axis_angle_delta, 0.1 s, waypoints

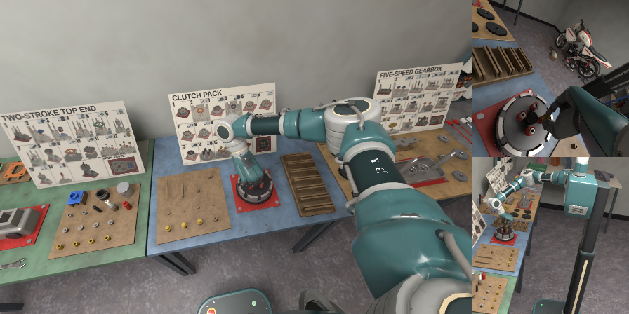R 467 -141 905, 0 -1 -100, -90 -43 0, 1, tips 16 35 124, 16 58 125, 7 45 63, -10 42 56, -22 42 51. Base. Head -11 53. Camera 127 -18 1528, 59 -11 -80, -19 -98 0

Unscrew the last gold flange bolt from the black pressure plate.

position: 0.0 0.0 -0.1; rotation: 0.00 -0.02 -1.00 24.2; gripper: 0.4; thumb: 0.0 -0.2 0.0; index: 0.0 0.1 0.0; middle: 0.0 0.0 0.0; ring: 0.0 -0.1 0.0; little: 0.0 0.0 0.0
base: 0.0 0.0 0.0
head: -0.6 -0.4
